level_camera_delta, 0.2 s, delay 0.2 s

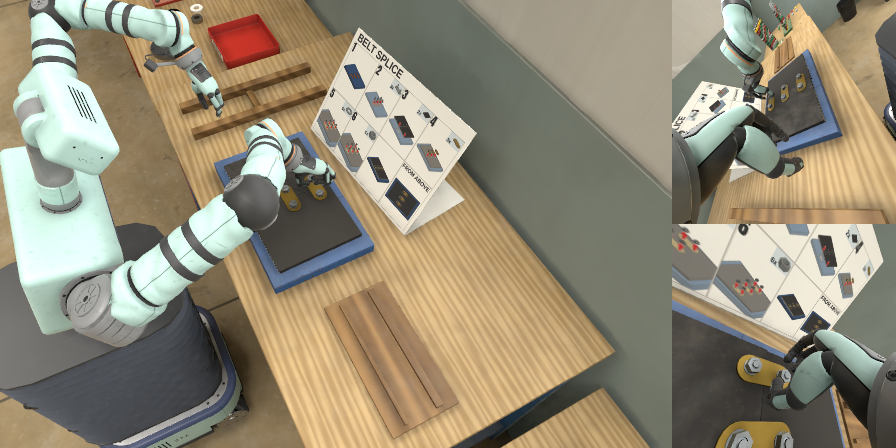R -46 976 761, 3 100 0, 100 -3 3, 15, tips 13 20 90, 14 59 91, 6 36 62. L -301 887 926, 1 100 0, -78 1 62, 17, tips 13 -19 104, 13 -60 105, 5 -37 62. Base. Camera 1887, 0 83 55, 100 0 0

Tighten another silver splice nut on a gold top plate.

R495500511500468500499t500500500i500501500m500501499 L500500500500500500499t500500500i500500500m500500499
